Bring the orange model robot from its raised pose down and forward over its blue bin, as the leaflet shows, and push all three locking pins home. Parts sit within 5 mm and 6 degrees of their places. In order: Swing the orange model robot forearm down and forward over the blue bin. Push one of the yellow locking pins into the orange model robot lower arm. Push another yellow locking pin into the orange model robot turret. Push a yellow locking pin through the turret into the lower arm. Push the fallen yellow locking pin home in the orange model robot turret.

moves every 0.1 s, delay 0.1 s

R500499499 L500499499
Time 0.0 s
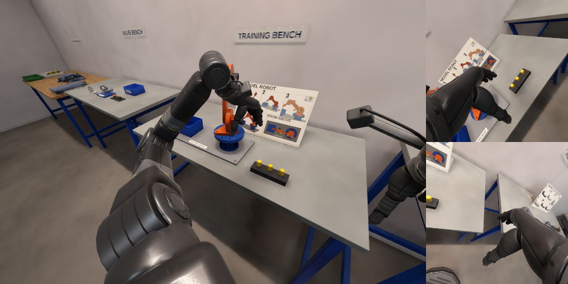C537 R577571291499600500587501549096t515488623i521606624m504606625r487607622l472604602e593522209 L521570362500600499412500452096t515512623i521394624m504394625r487393622l472396602e445576352 E561535

R502499491500498500500
R506500480500495500500
R511500470500493500500 L500498498
R514498466500493500500
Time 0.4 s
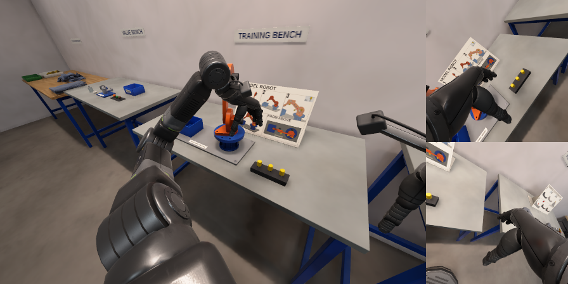C537 R583572284499600500584501554096t515488623i521606624m504606625r487607622l472604602e601523200 L524571360501600499413500451096t515512623i521394624m504394625r487393622l472396602e448577349 E561535

R516497464500492500500
R516498463500491500500
R517499461500491500500
R517499459500491500500
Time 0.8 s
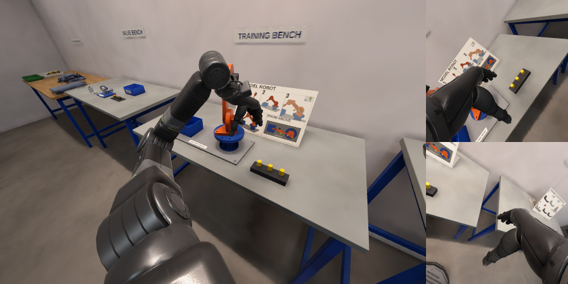C537 R586570271500600500578500563096t515488623i521606624m504606625r487607622l472604602e601526184 L521570362501600499412500452096t515512623i521394624m504394625r487393622l472396602e445576352 E561535

R518499455500490501500
R518499454500489501500
R519499454500489500500
R519499455500489500500
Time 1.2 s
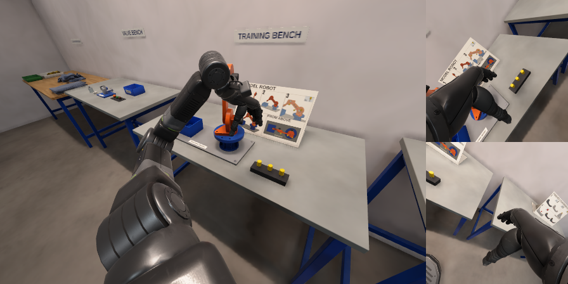C537 R593570254499600500568501574096t515488623i521606624m504606625r487607622l472604602e601533161 L521570362501600499412500452096t515512623i521394624m504394625r487393622l472396602e445576352 E561535

R519498455500489500500e485516444
R519497455500490500500
R518497457500490500500
R518499458500490500500
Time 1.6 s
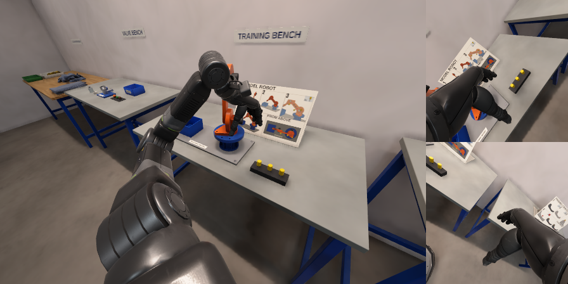C537 R600569237499600500556500583096t515488623i521606624m504606625r487607622l472604602e594540140 L521570363501600499412500452096t515512623i521394624m504394625r487393622l472396602e445576352 E561535

R517500459499490500500
R516500461499491500500
R515499463500491500500
R515499465500492500500
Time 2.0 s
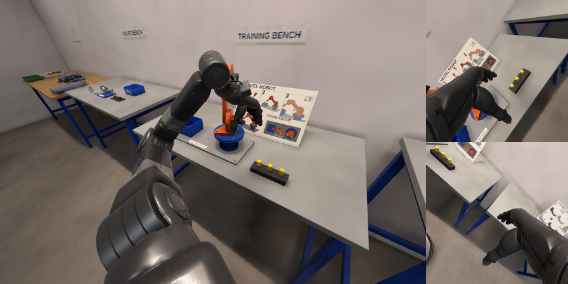C537 R606570222499600500545500589096t515488623i521606624m504606625r487607622l472604602e586547126 L521570363501600499412500452096t515512623i521394624m504394625r487393622l472396602e445576352 E561535

R512499471500493500500
R509500480499495500500
R505499489499497500500e497507496 Le501500500
R503499494e502513500 Le501499500
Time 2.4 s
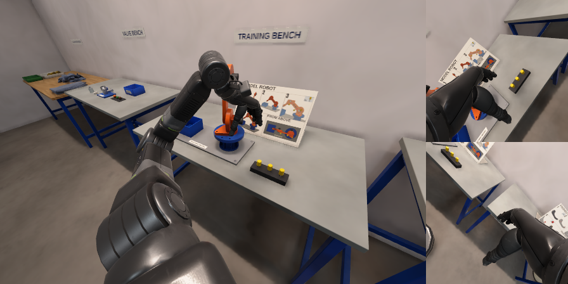C537 R610569213500600500538501592096t515488623i521606624m504606625r487607622l472604602e581550121 L521570363500600499412500452096t515512623i521394624m504394625r487393622l472396602e445576353 E561535

R502500497e502512501
hold
hold
hold
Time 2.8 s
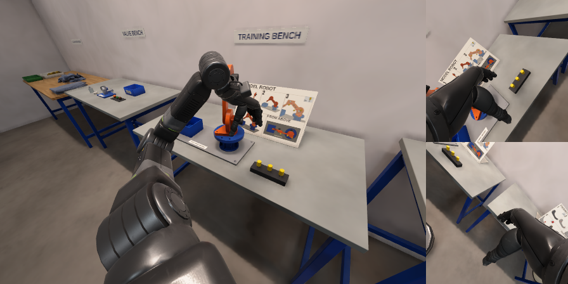C537 R611570212500600499538501592096t515488623i521606624m504606625r487607622l472604602e582553121 L521571363501600499412500452096t515512623i521394624m504394625r487393622l472396602e445577352 E561535

B499502500
B496509500
B491520500
R497498502500500500500 B485532500
B480543500
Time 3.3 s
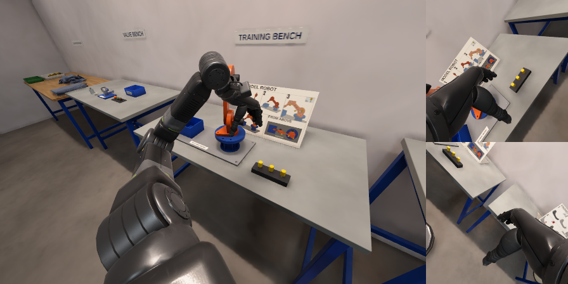C536 R612571215499600500538501592096t515488623i521606624m504606625r487607622l472604602e581553126 L523570365500600500412500452096t515512623i521394624m504394625r487393622l472396602e443577357 E561535

B476551500
B474555500
B473558500
B474557500
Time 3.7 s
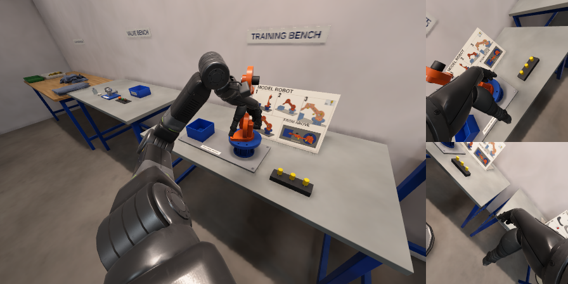C536 R608569216499600499538501592096t515488623i521606624m504606625r487607622l472604602e577552127 L518570367501600499412500452096t515512623i521394624m504394625r487393622l472396602e440576358 E561535

B475555500
B477548500
B481540500
B486530500
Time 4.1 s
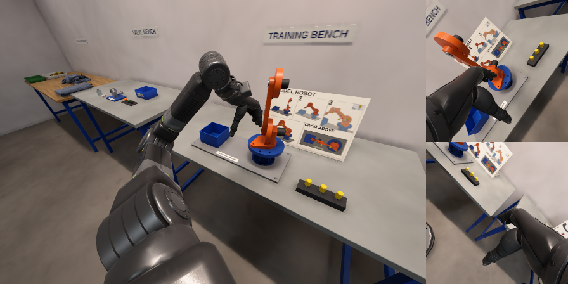C536 R609568216500600499537501593096t515488623i521606624m504606625r487607622l472604602e580552125 L518570366501600499413500451096t515512623i521394624m504394625r487393622l472396602e440576356 E561535

B492518500
B497508502
B502509510
B505519524
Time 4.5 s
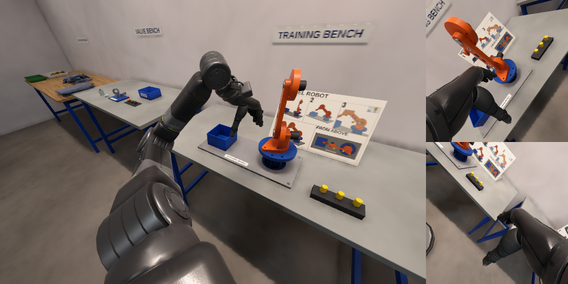C537 R614570211499600500538501593096t515488623i521606624m504606625r487607622l472604602e586554121 L523571361501600499413500451096t515512623i521394624m504394625r487393622l472396602e447577352 E561535

B507533538
B508545551
B508553560
B509558566
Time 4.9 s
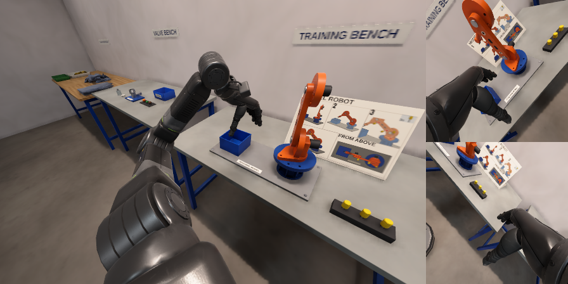C536 R608568227499600500534500594096t515488623i521606624m504606625r487607622l472604602e585551141 L512568374500600499415500448096t515512623i521394624m504394625r487393622l472396602e432575362 E561535

B509560568
B509558566
B508552560
R499499498 B508544552
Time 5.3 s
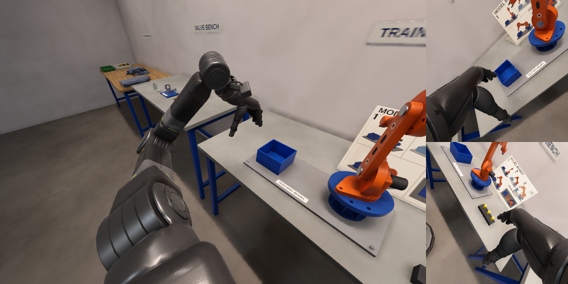C537 R611574224499600499533501594096t515488623i521606624m504606625r487607622l472604602e588557135 L513575369501600499415500447096t515512623i521394624m504394625r487393622l472396602e434581355 E561535

B506534541
B504522526
hold
hold
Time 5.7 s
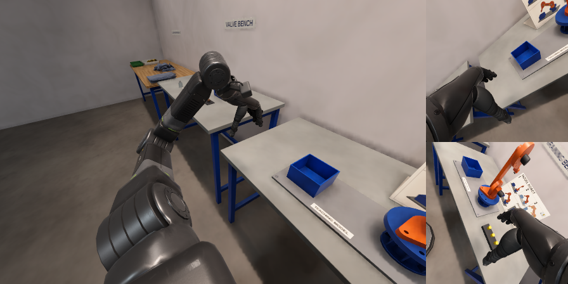C537 R612571212499600499537501593096t515488623i521606624m504606625r487607622l472604602e585554119 L521572361501600499413500451096t515512623i521394624m504394625r487393622l472396602e445577350 E561535

hold
hold
hold
hold
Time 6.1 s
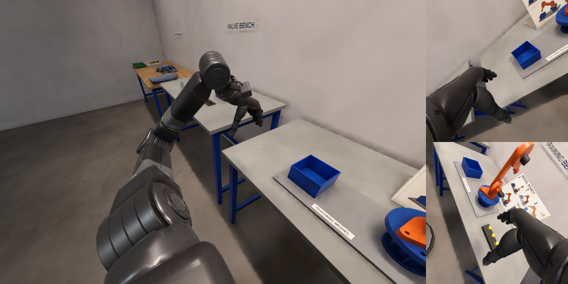C537 R613571210499600500538501592096t515488623i521606624m504606625r487607622l472604602e584554120 L523571361500600499412500452096t515512623i521394624m504394625r487393622l472396602e446578351 E561535

hold
hold
hold
E498500
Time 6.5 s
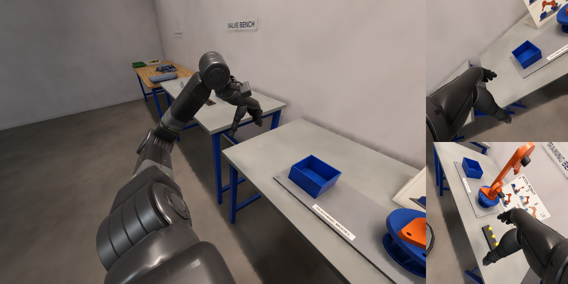C537 R613571210499600500538501592096t515488623i521606624m504606625r487607622l472604602e584554119 L523572361501600499412500452096t515512623i521394624m504394625r487393622l472396602e447578350 E561535

E483498
E456496
E422492
E390489
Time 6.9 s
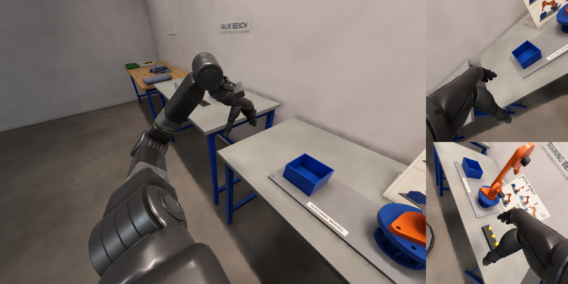C537 R613571214499600500535501594096t515488623i521606624m504606625r487607622l472604602e588554122 L518572362501600499414500449096t515512623i521394624m504394625r487393622l472396602e442578349 E555534

E367486
E356485
E360486
E378488
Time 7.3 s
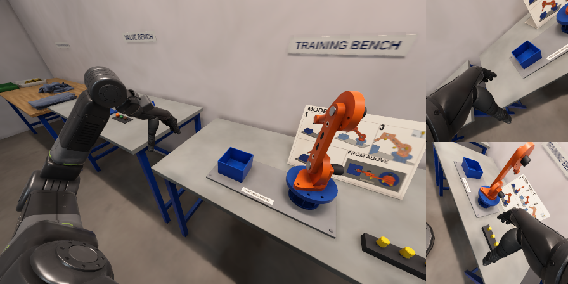C535 R607572264500600499489501599096t515488623i521606624m504606625r487607622l472604602e626555171 L456573353501600499446500416096t515512623i521394624m504394625r487393622l472396602e394579308 E523531

E408491
E443494
hold
hold
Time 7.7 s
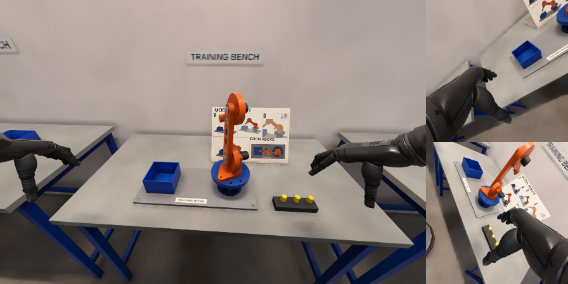C533 R577571314500600499443501582096t515488623i521606624m504606625r487607622l472604602e638554241 L402572320501600500494500400096t515512623i521394624m504394625r487393622l472396602e369578250 E501529

hold
hold
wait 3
R499499500500500501500
R495499499498501503500
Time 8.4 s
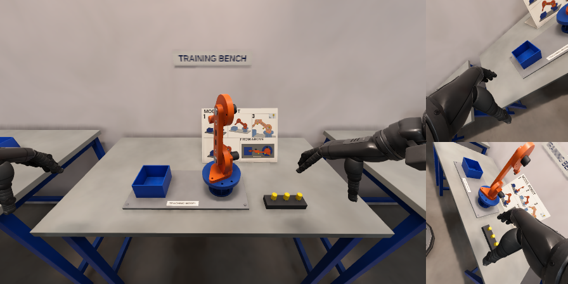C533 R569573320500600499437500578096t515488623i521606624m504606625r487607622l472604602e635556251 L394574314501600500500500400096t515512623i521394624m504394625r487393622l472396602e367580242 E500529

R491499497497502507500
R486499496495504511500
R481498494492505516500
R476496492489506520500
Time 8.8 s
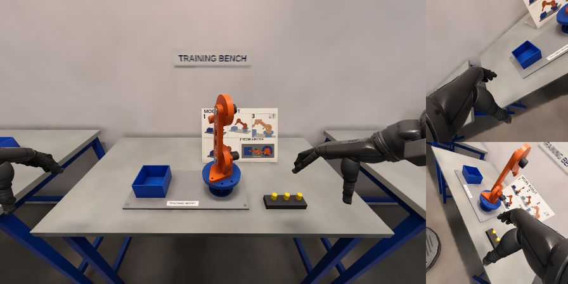C533 R563573318486599493441498581096t515488623i521606624m504606625r487607622l472604602e635557251 L394574314501600500500500400096t515512623i521394624m504394625r487393622l472396602e367580242 E500529

R473493491487508523500
R470489490483510527500
R468485490480511530500
R468480491476513533500
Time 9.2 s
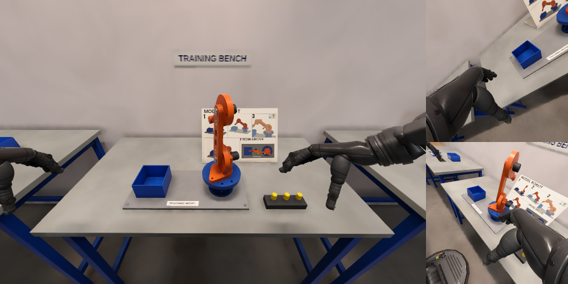C533 R550569313451584476453498588096t515488623i521606624m504606625r487607622l472604602e636558250 L394574314501600500500500400096t515512623i521394624m504394625r487393622l472396602e366580242 E500529

R470474492471514535500
R473469496466515537500
R478464501462516540500
R485462507458517541500
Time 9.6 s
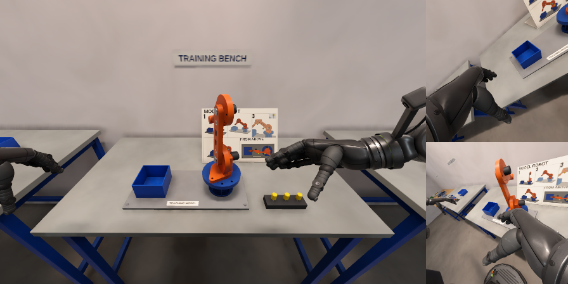C533 R538555311414534463468519593096t515488623i521606624m504606625r487607622l472604602e636560249 L394574314501600500500500400096t515512623i521394624m504394625r487393622l472396602e367580242 E500529

R494462514453518543500
R502465522449517544500
R512470531445517545500
R520479538442516546500e500507496
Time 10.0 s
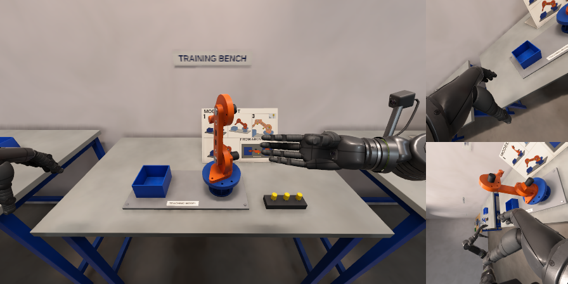C533 R537539319409460488464559572096t515488623i521606624m504606625r487607622l472604602e637561246 L394574314501600500500500400096t515512623i521394624m504394625r487393622l472396602e367580242 E500529

R528491543440516548500e500508496
R535501547438516550500e499507498
R539506550441517552500
R540508548447518552500
